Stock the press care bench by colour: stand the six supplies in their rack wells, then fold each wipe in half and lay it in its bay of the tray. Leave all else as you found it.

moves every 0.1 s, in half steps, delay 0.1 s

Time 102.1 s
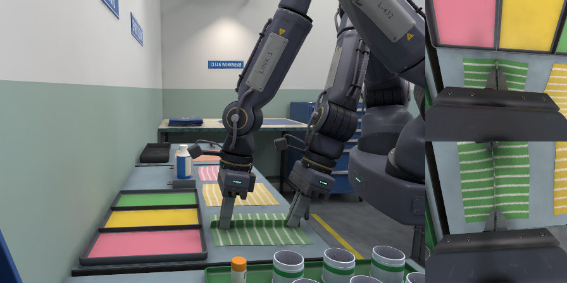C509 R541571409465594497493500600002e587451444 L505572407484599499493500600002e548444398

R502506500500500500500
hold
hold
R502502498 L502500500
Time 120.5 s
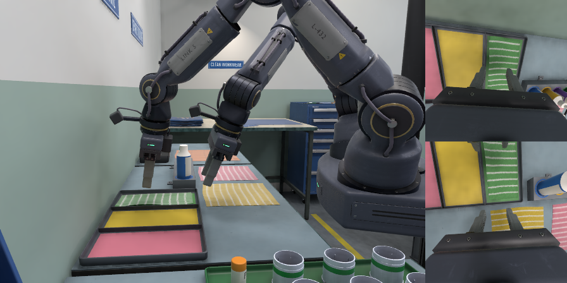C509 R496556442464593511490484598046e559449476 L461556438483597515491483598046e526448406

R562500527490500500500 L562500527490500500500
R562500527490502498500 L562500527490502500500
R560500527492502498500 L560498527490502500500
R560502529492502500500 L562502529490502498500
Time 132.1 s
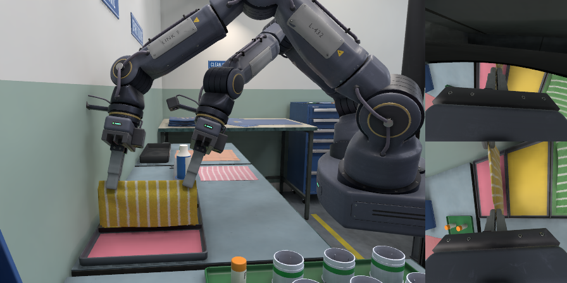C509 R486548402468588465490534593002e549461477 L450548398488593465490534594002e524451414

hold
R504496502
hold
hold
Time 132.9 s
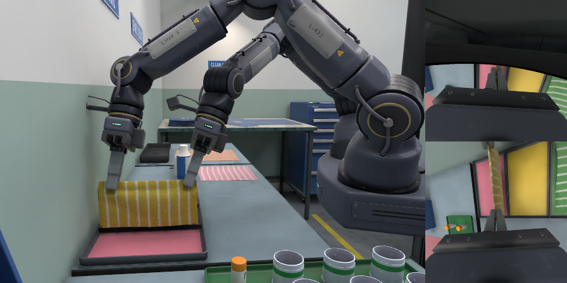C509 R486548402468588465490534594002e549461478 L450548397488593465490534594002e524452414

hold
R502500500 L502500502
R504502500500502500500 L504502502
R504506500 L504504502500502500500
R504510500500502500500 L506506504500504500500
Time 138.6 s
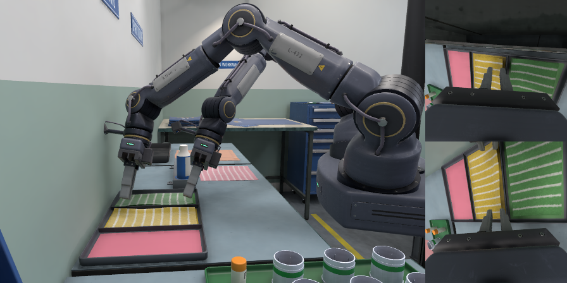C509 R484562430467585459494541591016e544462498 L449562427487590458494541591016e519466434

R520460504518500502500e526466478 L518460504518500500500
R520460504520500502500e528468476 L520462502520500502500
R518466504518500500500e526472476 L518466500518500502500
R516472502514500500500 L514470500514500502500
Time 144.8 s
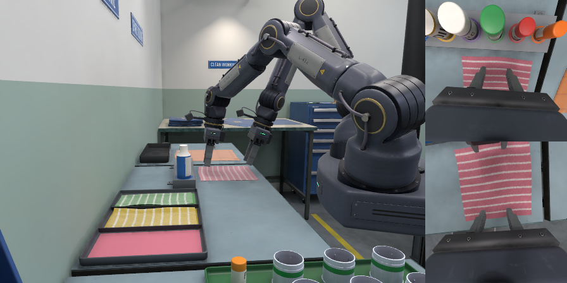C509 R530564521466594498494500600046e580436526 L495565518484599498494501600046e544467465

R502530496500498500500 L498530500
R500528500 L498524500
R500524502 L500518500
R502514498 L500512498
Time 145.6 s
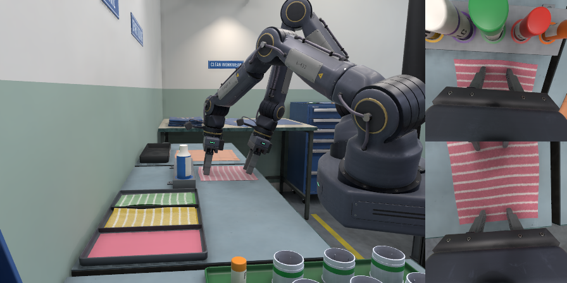C509 R530571521465594497493500600046e566440511 L494572519484599499494500600046e543472466

hold
R502508498500500500494 L500506498500500500494
hold
hold
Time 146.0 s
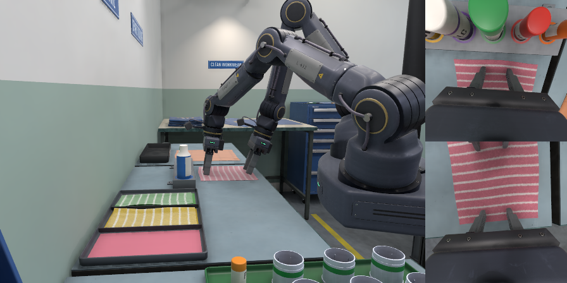C509 R530571521464593497493500600046e565441510 L494572519484599499494500600046e542472466

hold
hold
hold
hold
L500506498
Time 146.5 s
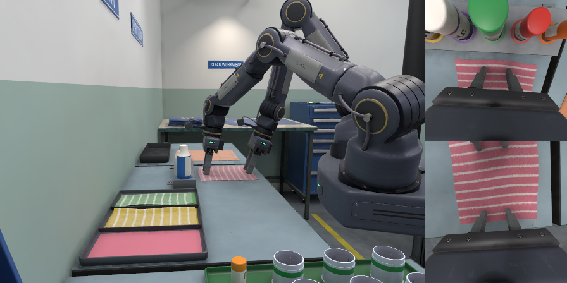C509 R530571520464593497493500600042e565441510 L494572519484599499494500600041e542472466

R502508498500500498493 L500506498500500500494
hold
hold
R502508500
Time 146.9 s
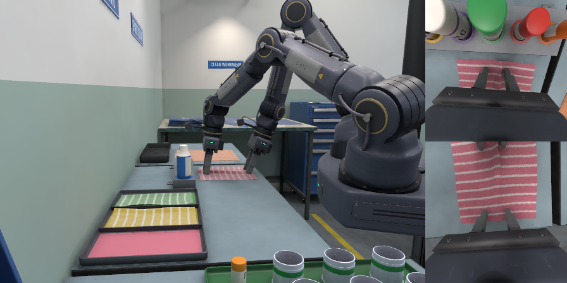C509 R530571520464593497493501600036e565441510 L494572519485599499494500600036e542472466

R502508500500500498494 L500506498500500500494
hold
R502508500500500500493 L500506496500500500494
hold
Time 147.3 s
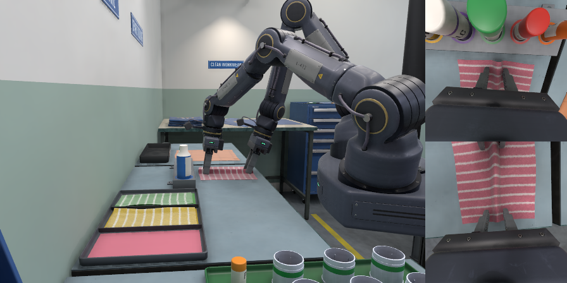C509 R530571520465593497493501600031e566441511 L494572519485599499494500600030e542472466

R502508498500500498494 L500506496500500502494
hold
R502508500500500498493 L500506498500500500494
hold
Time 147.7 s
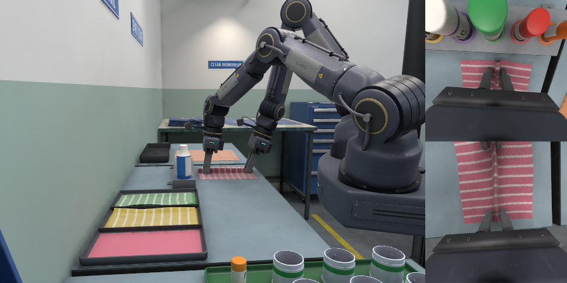C509 R529571520465593497493501600020e566441511 L494572519484599499494500600019e543472466

hold
R502508498500500500495 L502506498500500500495
hold
hold
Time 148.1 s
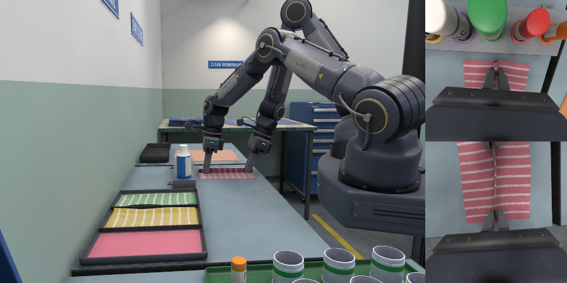C509 R529571520464593497493501600009e566441511 L494572519485599499494500600008e542472466

hold
R502508500500500498495 L502506498500500500495
hold
hold
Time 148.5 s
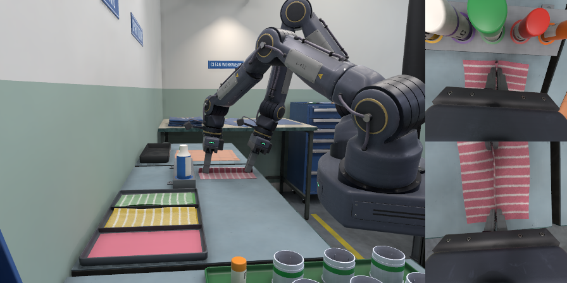C509 R529571521464593497493501600003e566441511 L494572519484599500494499600002e542472466

hold
hold
L502506496500500500490
hold
hold
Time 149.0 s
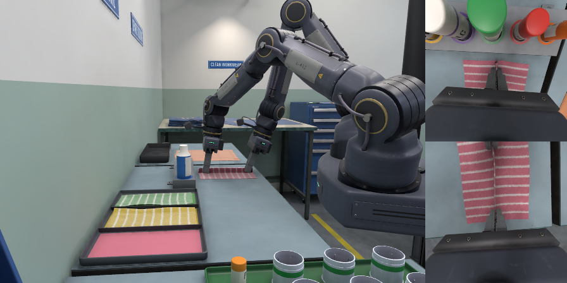C509 R529571521464593497493501600003e566441511 L494572519484599500494499600002e542472466

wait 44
R502504498 L502500496
R502496498 L502494496
R502486496 L504486498
R502476496 L504474500
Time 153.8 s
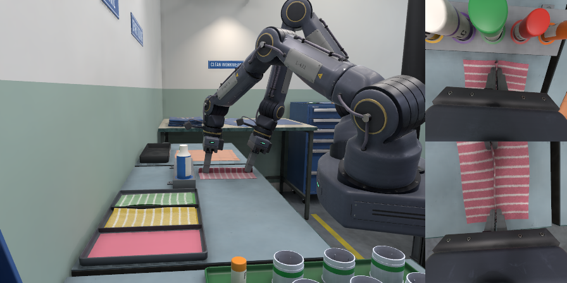C509 R529571521465594497493501600003e567440512 L494571519485599499494500600002e542471466

R502468496 L504466500
R502462498 L502462498
R500460498 L502460496
R498460498 L502462496
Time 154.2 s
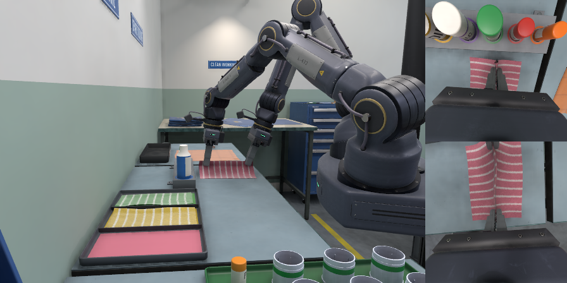C509 R530564520465594497493501600003e577436522 L494564519484599500494499600002e544468465

R500460498 L500460496
R502460496500500500500 L500460496
R502460496 L500458498
R502462496 L500458502
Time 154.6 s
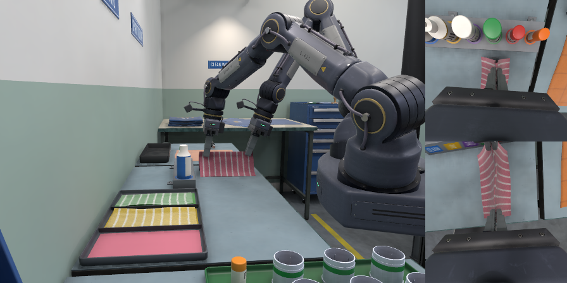C509 R529555520465594497493501600003e590435534 L494556519484599500494500600002e545463462

R502460498 L500458500
R502460496 L502460496
R502458488 L504458486
R504460476 L504458474
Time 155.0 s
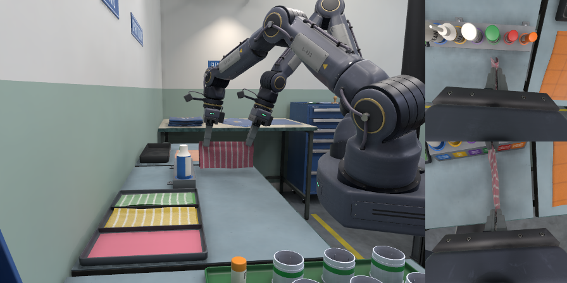C509 R530547520465594497493501600003e600433536 L494547519485599500494499600002e546460460

R504468454 L504466454498500500500
R507484436498500500500 L505482436
R507494426498498500500 L507494426
R509498424498498500500 L507498424498498500500
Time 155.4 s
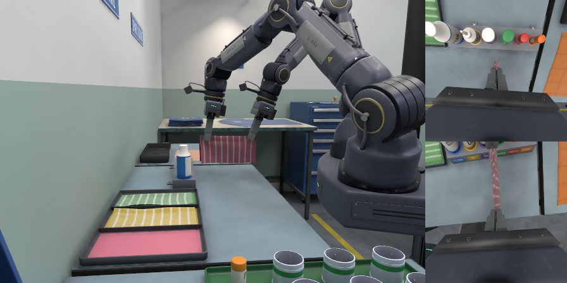C509 R531541510465594496493501600003e603431533 L495541508484599499494500600002e548452454

R509498422 L507498420
R509498424498500500500 L507496420498498500500
R509500424 L507498420
R509500424498498500500 L507500422496500500500
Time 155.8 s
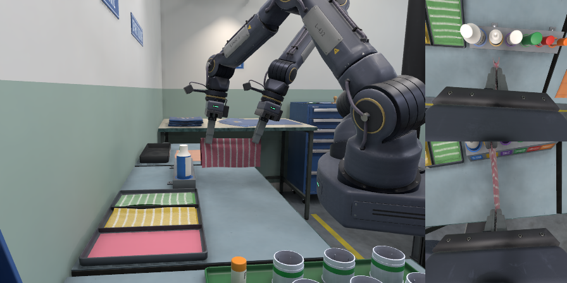C509 R532541494465594495493502600003e599430528 L496541492485599498493501600002e550443444

R509500422498498500500 L507500420
R507500424496498500500 L509500424498498500500
R505500422 L507500422498498500500
R503498422 L505500420
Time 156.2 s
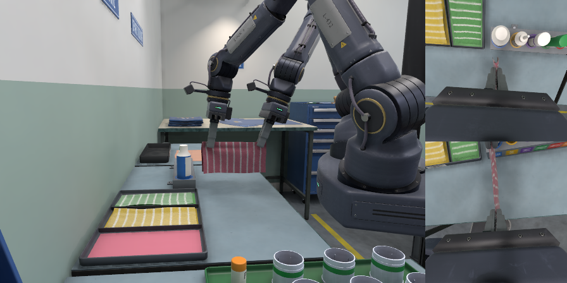C509 R534541478465593493492504600003e592430522 L498541475485599496492503600002e551438435

R499498422498498500500 L501498420496500500500
R495500424496498500500 L497498422496500500500
R491502424494500500500e458512466 L491498424496498500500
R485502424494500500500e456514464 L483500424494498500500
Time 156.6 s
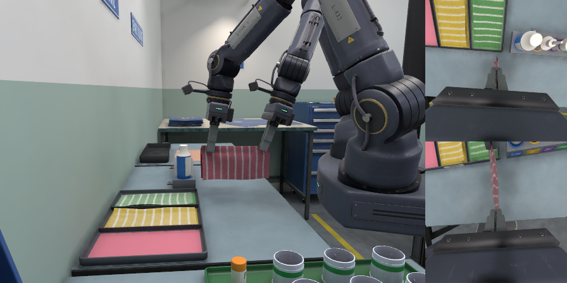C509 R533541461465593491491506599003e584431513 L498541458485599494492505600002e553434425

R479500430494498500500 L479502428494498500500
R475500432494498500500 L475502430494500500500
R471502434494500500500 L471502432492500500500
R467502432492500500500 L467500430492498500500
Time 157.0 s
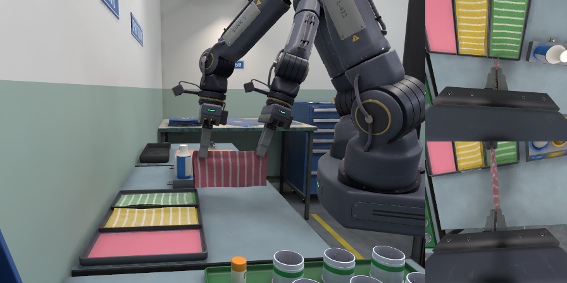C509 R528542446466593487491510599003e576434505 L492542443485598490491509599002e551433418

R467502434492498500500 L467500432492498500500
R467502432492498500500 L467500432492500500500
R469502430492500500500 L467500432492500500500
R469502432494500500500 L467498434494500500500
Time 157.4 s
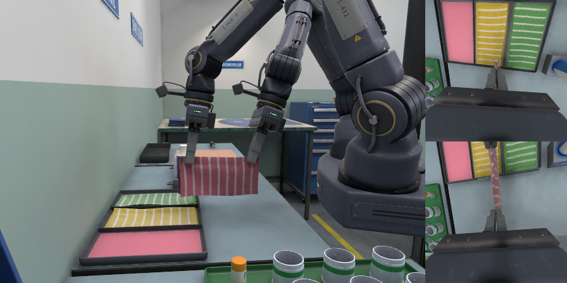C509 R520543431467593482490515598003e568438497 L485542428486598484491515598002e548434414

R469502434494498500500 L467498432494498500500
R467502434492498500500 L467496432492498500500
R465500436492500502500e466534470 L467498432492500500500
R465500436492500502500 L465502432492500500500
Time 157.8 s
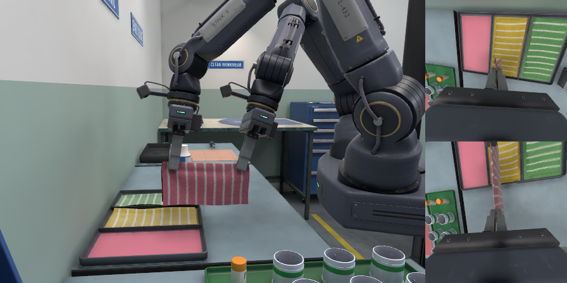C509 R513543416467592478490520597003e561445489 L477542413486597479490519598002e544435410

R465500436492498500500 L465504432492500500500
R467500438492498500500 L465502436492500502500
R467500436492500500500 L465498436492498502500
R467500434492500500500 L467496436494498500500
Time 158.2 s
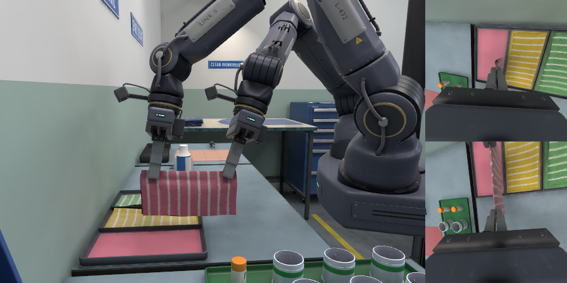C509 R505544402468591473490525596003e554452482 L469543399487596474490524596002e539438407

R465500434492500500500 L467498436494500500500
R465500436492498502500 L467498436492500500500
R465500438492498502500 L469498436492500500500
R467500438492500500500 L471500436492498500500
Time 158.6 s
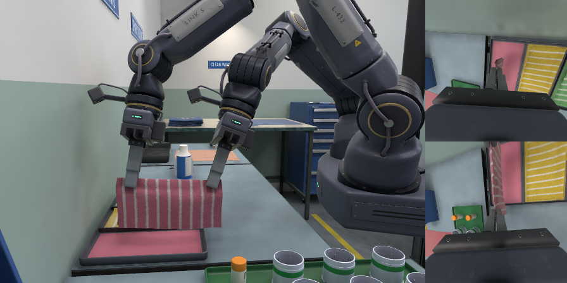C509 R497544388468589468489530595003e550462472 L462543384487594470490529595002e534442404

R471506442492500500500 L473508442492498500500
R477510448492500500500 L476512452492500502500
R484512462492500500500 L482512464492500502500
R490512472492500502500 L486510472492500500500
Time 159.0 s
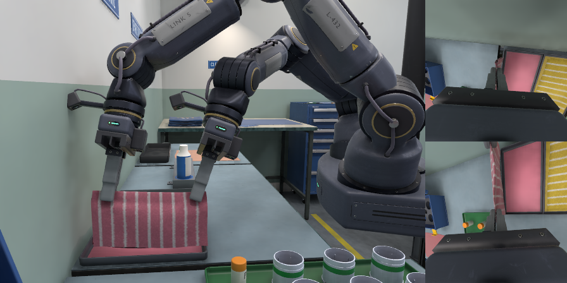C509 R491546375469588464490535593003e548473463 L456545372487593465489534593002e528446402

R494508482 L492508484
R496506488496500500500 L496506488496500500500
R500502494
hold
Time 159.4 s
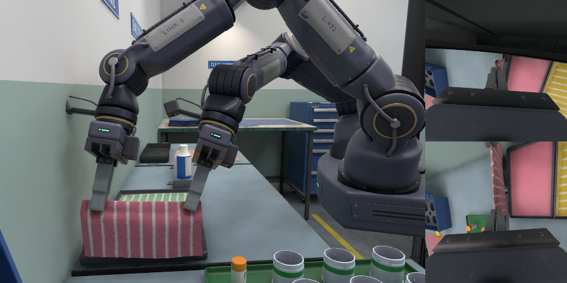C509 R489548372469586461489538592003e547478460 L454547368488592462489537592002e525449402

L502498502
hold
hold
hold
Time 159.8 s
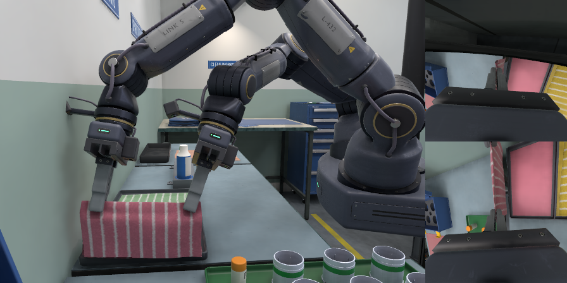C509 R489549372469586461489538592003e547478460 L454547368488592462489537592002e525450402

R504498504 L504496504
R504496506
L504496504
hold
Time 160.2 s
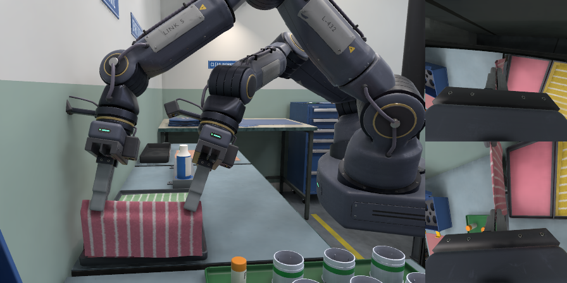C509 R489548372469586461489538592003e547477460 L454547369488592462489537592002e525449402

hold
hold
hold
hold
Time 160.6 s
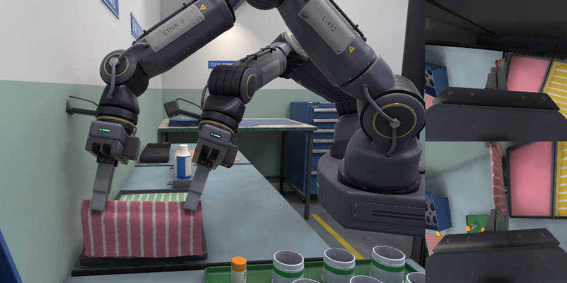C509 R489548372469586461489538592003e547477461 L454547369488592462489537592002e525449402

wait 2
R502500500 L502500500
R502500498 L502504498
R502502498 L502508496
R502504498 L502510494
R502510500 L502512498
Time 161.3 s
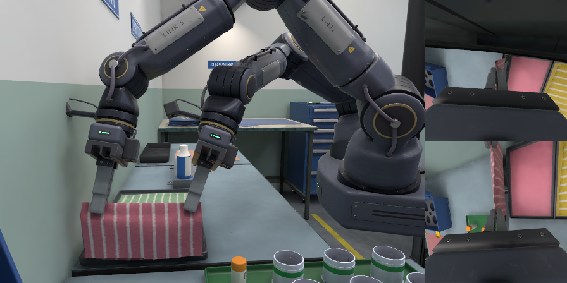C509 R489549372469586461489538592003e547478460 L454549368488592462489537592002e525450402

R502512504 L502514504
R502508512e492506510 L502510512
R502504520e492500516 L502506518
R502502522e492494518 L502502522
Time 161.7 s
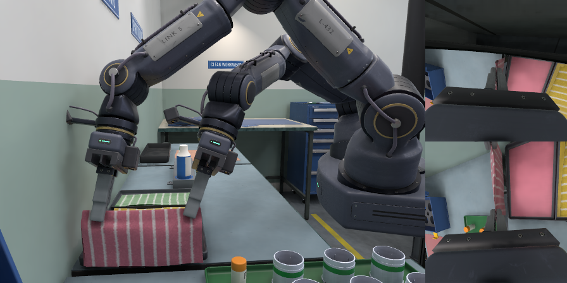C509 R489551372469586461489538592003e546479461 L454552369488592462489537592002e523451402

R500504522 L502502524
R500504522 L500502524
R500506524 L500506524
R500508524 L502508524
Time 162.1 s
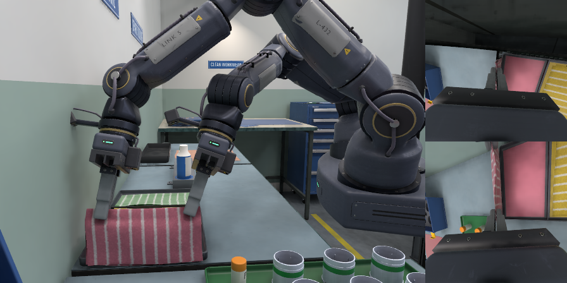C509 R489553377469586460489538592003e545477465 L453553373488591461489537592002e523452405

R500512522 L502512524
R500514520 L502514520
R502516518 L500516516
R502518518498500500500 L500516516498500500500
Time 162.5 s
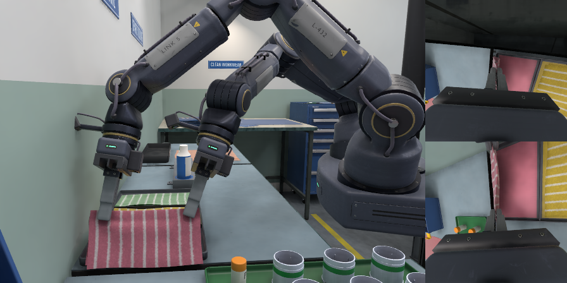C509 R488555381469586460489538592003e544476468 L453555378488591461489537592002e522453408

R502518518 L500516518
R500516518498500500500 L500516518
R500516516 L500516518498500500500
R500516516498500500500 L500516518
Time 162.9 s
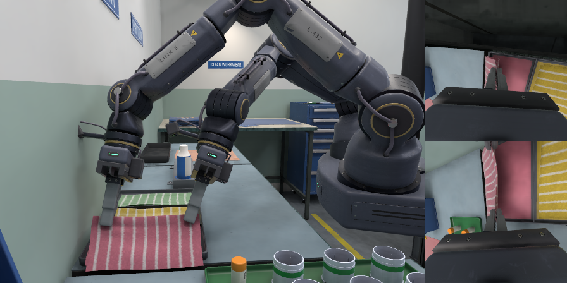C509 R488559385469586460489539591003e542477470 L453560381488591461489538592002e520456410

R500518518 L500516516498500500500
R500518520496500500500 L500514516496500500500
R500516518 L502514518
R502516518 L502514520
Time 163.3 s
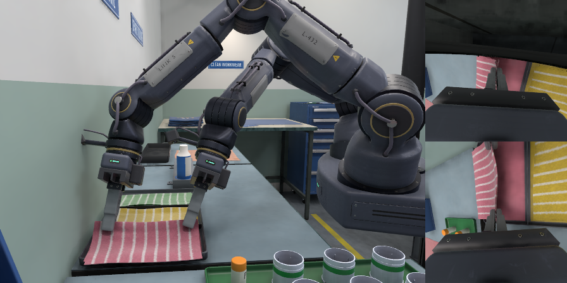C509 R487563388469585458489541591003e541477473 L452563385488591459489540591002e518459414

R502516518498500500500 L502514518498500500500
R502514518 L500514518
R500508518498500500500 L498510516
R500504518 L500506516
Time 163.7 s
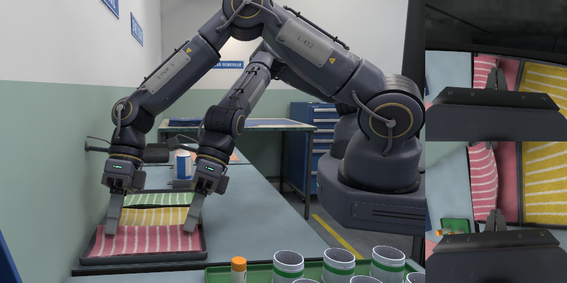C509 R487567392469585457489542590003e540478476 L452567389489590458489541591002e517461417

R500502518 L502504518
R500500516 L502502516498502500500
R502500512 L502500512
R504500508 L502500508
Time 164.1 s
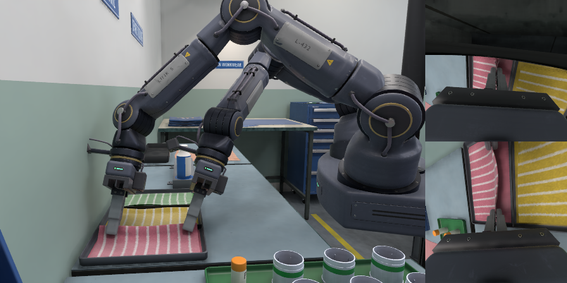C509 R486568395469585457489542590003e539478478 L451568392489590458490542590002e516463419

R504500506 L502500506
L502498504
hold
hold
